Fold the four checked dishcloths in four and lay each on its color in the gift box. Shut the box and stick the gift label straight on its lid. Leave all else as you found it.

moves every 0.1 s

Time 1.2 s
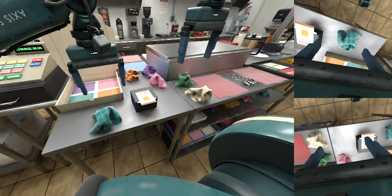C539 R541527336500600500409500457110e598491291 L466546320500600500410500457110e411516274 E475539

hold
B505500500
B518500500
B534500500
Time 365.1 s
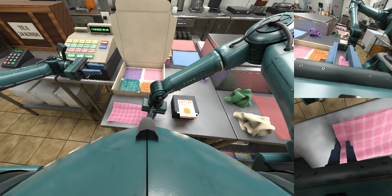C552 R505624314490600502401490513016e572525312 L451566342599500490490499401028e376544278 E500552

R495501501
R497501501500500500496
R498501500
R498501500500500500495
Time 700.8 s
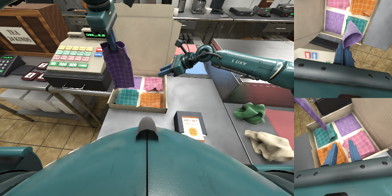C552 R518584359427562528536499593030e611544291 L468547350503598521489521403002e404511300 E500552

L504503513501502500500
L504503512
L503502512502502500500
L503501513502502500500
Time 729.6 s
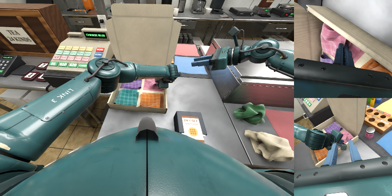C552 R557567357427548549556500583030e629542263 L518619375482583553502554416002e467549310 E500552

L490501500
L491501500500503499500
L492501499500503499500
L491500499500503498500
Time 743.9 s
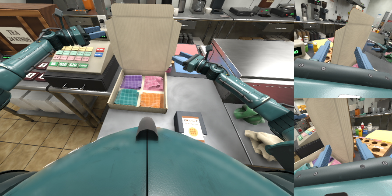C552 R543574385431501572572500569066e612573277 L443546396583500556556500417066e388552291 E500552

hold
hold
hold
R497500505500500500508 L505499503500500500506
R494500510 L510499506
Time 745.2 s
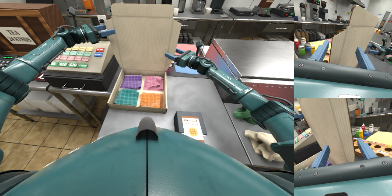C552 R535574395431501572572500569074e603573287 L454547404583500556556500417072e397551298 E500552

L500500500
hold
R500500500
hold
R500500500500500500486 L500500500500500500488
hold
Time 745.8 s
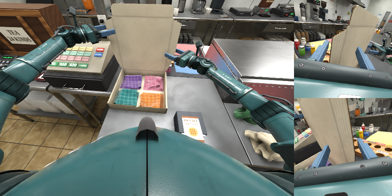C552 R535574395431501572572500569071e603573287 L454547404583500556556500417071e397551299 E500552

R500500500
hold
R500500500500500500488 L500500500500500500488
hold
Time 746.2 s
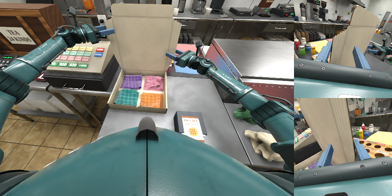C552 R535574395431501572572500569056e603573287 L454547404583500556556500417056e397551299 E500552

hold
hold
R499500500500500500488 L501500500500500500488
hold
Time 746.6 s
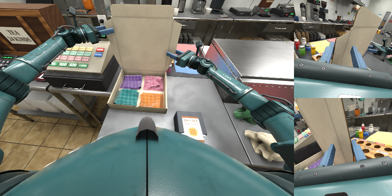C552 R535574395431501572572500569040e603573287 L453547404583500556556500417040e397551298 E500552

hold
hold
R499500500500500500490 L500500500500500500490
hold
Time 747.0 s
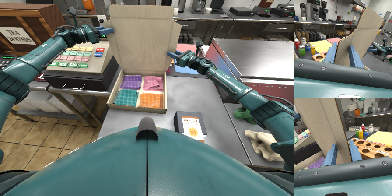C552 R535574395431501572572500569028e603573287 L453547404583500556556501417029e397551298 E500552

R499500499
hold
hold
R499500500500500500490 L502500500500500499490
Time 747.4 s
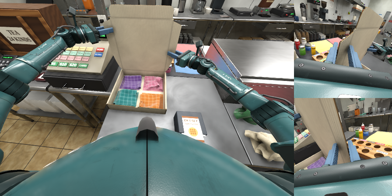C552 R535574395431501572572500569024e603573287 L453547404583500556556501417024e397551298 E500552

hold
hold
hold
R498500500500500500491 L503500500499500500490
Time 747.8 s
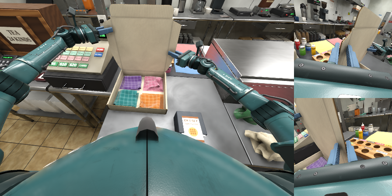C552 R536574395431501572572499569016e603573287 L453546404583499556556500417016e397552298 E500552

hold
R498500500 L503500500500500500500
hold
R498500500500500500497
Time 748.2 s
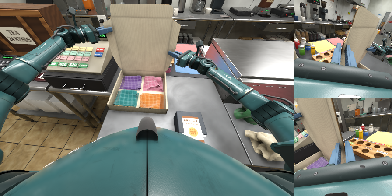C552 R535574395431502572572499569012e603573287 L453546404583500556556500417011e397551298 E500552

hold
hold
R498500501500504500497 L502501500500496500497
R498500500500508500500 L502501499500492500500
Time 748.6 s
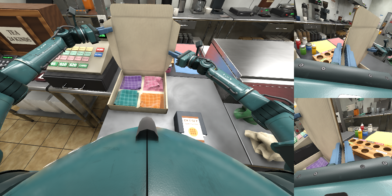C552 R535574395433502574574499567010e604572287 L453547404581500559559500419009e396552298 E500552

R498499499500510500500 L502501498500491500500
R498499500500510500500 L502501499500490500500
R498499500500510500500 L502501500500490500500
R498499499501510500500 L502502499500491500500
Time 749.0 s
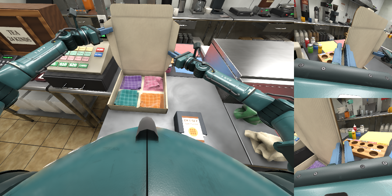C552 R535574395443502582582499557009e606570286 L453546403573499569568500427008e391552294 E500552

R498499499501509500500 L502502499500491501500
R498499499500509500500 L501502498500490501500
R497499500500509500500 L502501499500490500500
R497499500500510500500 L502501499500491500500
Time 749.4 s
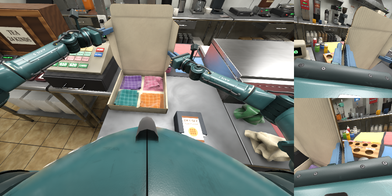C552 R534574394455501589589499545009e607566288 L453547403562499578578500438008e388550291 E500552

R497499500500510500500 L502501499500491500500
R498499499500509500500 L502501498500491500500
R498499499500509500500 L503501499500491500500
R498499499500509500500 L502501499500491500500
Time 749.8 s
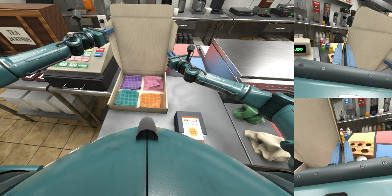C552 R534574394468501595595499532009e605566290 L454547402551499586586500449008e386544291 E500552

R498499500500509500500 L502501499500491500500
R498499500500509500500 L501502499500491500500
R498499500500510500500 L502501499500491500500
R498499500500510500500 L502502499499490501500
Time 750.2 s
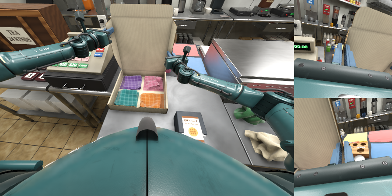C552 R534574393483501599599499517009e602567292 L454547402537499593593500463008e387539292 E500552

R498499499500509500500 L502501499499490501500
R497499499500508500500 L501501499500492500500
R498499500500506500500 L501501499500495500500
hold
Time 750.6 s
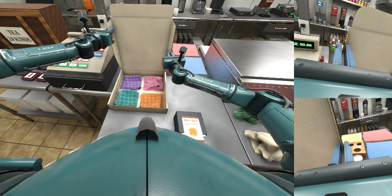C552 R533574393493502600600499507008e597569294 L454547401528499596596500472008e389536293 E500552

R499499500
hold
hold
R499499500501504500500
R498499500501508500500
